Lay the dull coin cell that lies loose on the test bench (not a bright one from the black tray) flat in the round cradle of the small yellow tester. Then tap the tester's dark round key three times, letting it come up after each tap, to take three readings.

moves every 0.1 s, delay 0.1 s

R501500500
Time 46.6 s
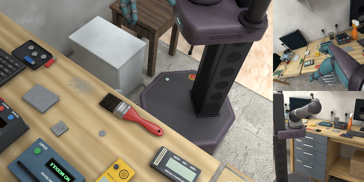C553 R512603389547554430416502445096t515488623i521606624m504606625r487607622l472604602e530574528

Rm500498500
Ri498500500m500481499r500489501l500498501
Ri496500500m500456485r500458494l502476507
Ri495500500m502446462r502437467l506446496
Rm502461457r503452448l507440467
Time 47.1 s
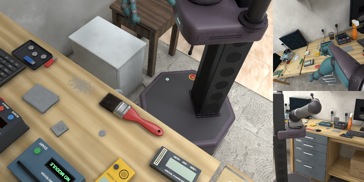C553 R512603389547554430416502445091t515488623i519605624m504582622r487588622l472596606e530574528

Ri498500500m502485471l504464455
Rm501496488l501491467
Rm500499494l500501488
Rt500501500i500499500m500500496r500500495l501501494
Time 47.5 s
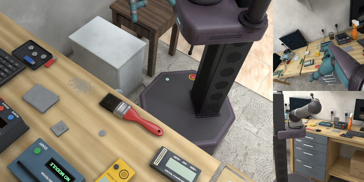C553 R512603389547554430416502445072t515488623i515605624m506544579r490540571l478538565e530574528

R497502496501500503500t500512501i500489501
R492505489502500507500t500515501i500487501
R485511480504500513500t500513498i500485494
R479518472506500517500t500511492i500486486
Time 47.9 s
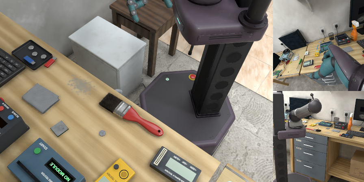C553 R511604388546555431416500445056t515499624i515595625m506544575r490540566l479539560e529572526

R476524468507500520500t501512484i501488484
R475527467507499520500t501510485i500497492
R477528469506499519500t500504492i500498496e512420404
R479528473505500518500t499502499i500497499m500500499e512436402
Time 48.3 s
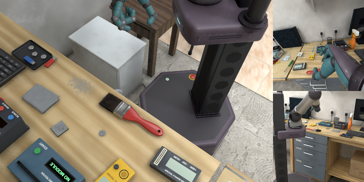C553 R503612378533569436418487444032t517515610i516579609m506544575r490540566l479539559e527547507

R480527476505501517500t499500499i500498498e508453408
R480526477504501517500t500504499i500497499r500501499e498472420
R480526478504501517500t500500499i500501500r500501500e486487434
R482528479505500517500e476499446
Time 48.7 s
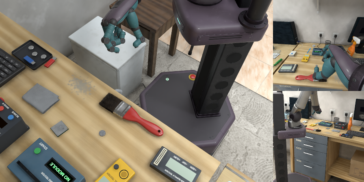C553 R495622369519578440423475442028t516517607i516576607m506544574r490540566l479539559e529530476

R481533478506501518500t500499500e466508451
R481539476507500520500e460516447
R482544475507500522500
R483546476507500523500
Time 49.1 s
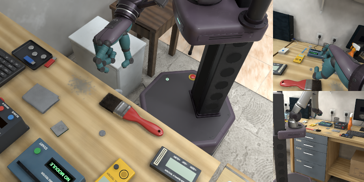C553 R488633361503583445429462440029t516517607i516577608m506544574r490540566l479539559e518531458

R486546479507500523500
R488546482508500522500
R492540487507500520500
R496533491506500517500
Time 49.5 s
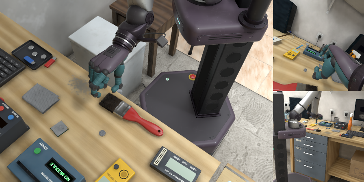C553 R481649353480585452441450436029t516517607i516577608m506544574r490540566l479539559e505541439

R499521496504500511500
R500510498502501506500
hold
R501500501
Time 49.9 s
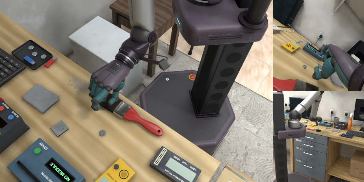C553 R479658350467584457449446433029t516517607i516577608m506544574r490540566l479539559e500549428

hold
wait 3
R501498501
hold
hold
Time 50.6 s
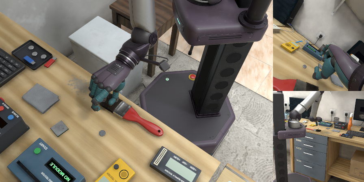C553 R479658350466584457449445434029t516517607i516577608m506544574r490540566l479539559e500550427

hold
R499505496504500497500t500501500i500497500
R496510490509500493500t501506499i501489500
R494516485514500489500
R494519484516500488500i501495500
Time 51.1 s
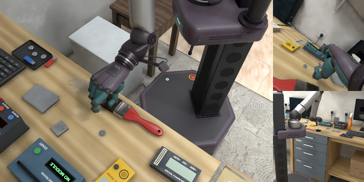C553 R479659349469586460447450432025t516519607i516573608m506544574r490540566l479539559e501549427

R495522485517500487500i500498500m500500501
R495523487517500487500t500501500
R496525489517500487500t500503500
R497525491517500487500t500504500
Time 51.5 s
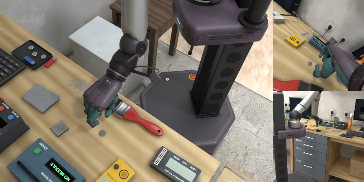C553 R477667344483596478441472424017t517523606i517567608m506544574r490540566l479539559e504548421

R498524494515500488500t500501500i500498499m500500499
R498521496513500490500t501504499i501494498m500500497r500500498l500501498
R499518499508500494500t500501500i500498499m500500499r499500500l500501500
R500514500i500502501m500500501r500500501l500500501
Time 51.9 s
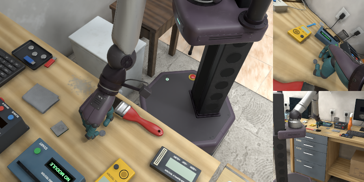C553 R476676342497600496439495421013t517526606i518564607m506544573r490540566l479539559e510550410

R501509501r500500501
hold
R501501501500500500500
hold
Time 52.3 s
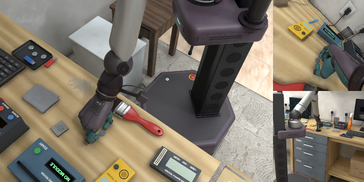C553 R476680342500600500439499421012t517527606i518565607m506543574r490540566l479539560e510552407

Ri499502501
Rt501505500i500496501
hold
hold
Rt500502500i500495500
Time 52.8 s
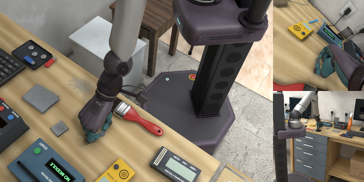C553 R476680342500600500439499421007t518531606i518562607m506543574r490540566l479539560e510553406

Rt500502500
Rt500498500i500499500
Rt500501498i500498498m500500498r500500498l500500498
Rm500500497r500500497
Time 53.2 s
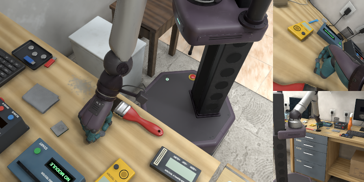C553 R476680342500600500439499421007t517531606i518561607m506543574r490540566l479539560e511553406

R502500502t500504499i500497499m500500497r500500497l501500497
R501496502m500500497r500500497
R501492502m500500497r500500497l501501497
R501488501i501496499m500500497r500500497
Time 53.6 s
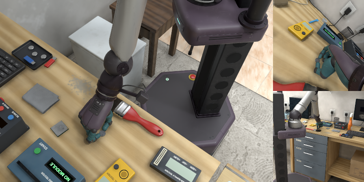C553 R476680342500600500439500421006t517532606i518561607m506544570r490540562l479539556e511552406

R502485500i501495499m500500497r500500497l500500498
R504482495500498500500m500500497r500501498l500500498
R507478488500497500500
R513476475500496500500
